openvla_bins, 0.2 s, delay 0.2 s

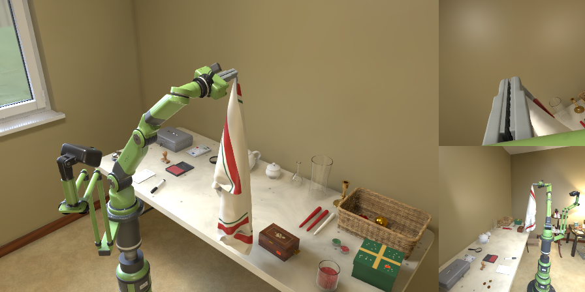R 57 -245 1206, 74 -41 54, 65 64 -40, 2. Camera 1153, 0 -89 -45

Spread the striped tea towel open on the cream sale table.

128 128 128 128 128 128 8
